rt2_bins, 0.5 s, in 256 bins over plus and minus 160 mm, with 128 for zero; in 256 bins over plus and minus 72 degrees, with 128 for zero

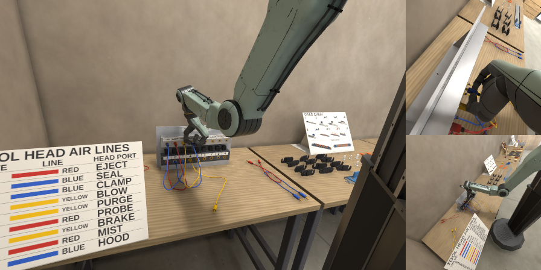R 513 -346 143, 35 11 -93, -75 -56 -35, 1, tips 23 41 128, 25 68 130, 8 54 77, -13 51 68. Base. Camera 104 386 491, 41 -85 -32, -89 -45 6

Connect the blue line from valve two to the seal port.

0 132 124 127 126 127 134 255 128 131 127 128 125 127 128 128 127 128 128 127 128 128 128
